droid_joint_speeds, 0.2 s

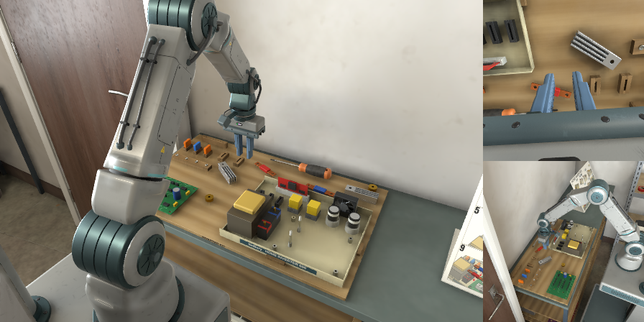R joints -10 36 3 99 -3 45 11, 576 110 108, 0 -1 -100, -7 100 -1, 23. Torso joints 555. Base. Camera -158 -390 702, 67 47 -57, 56 -83 -2

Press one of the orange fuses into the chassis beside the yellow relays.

[-0.37, 0.23, 0.01, -0.43, 0.02, 0.19, 0.39, 0.79, 0.000, 0.000, 0.000, 0.00]
